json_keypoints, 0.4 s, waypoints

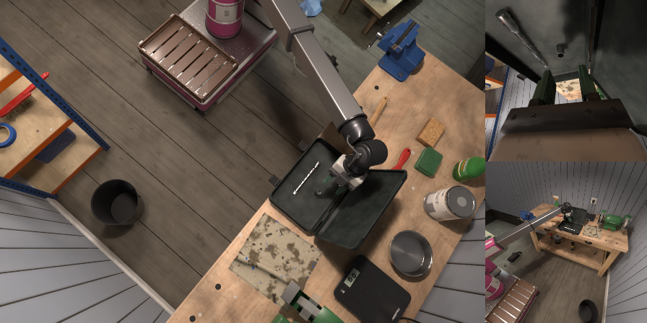R 601 1009 110, 36 2 -93, 5 100 4, 40. Camera 1005 840 1081, -26 -10 -96, -64 76 9
{"arm": {"points": [557.0, 1007.1, 222.0, 599.1, 979.1, 109.1, 602.3, 1039.4, 111.5]}}

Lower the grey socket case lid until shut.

{"arm": {"points": [611.4, 1054.7, 358.1, 612.4, 1051.9, 234.4, 613.0, 1110.8, 247.8]}}
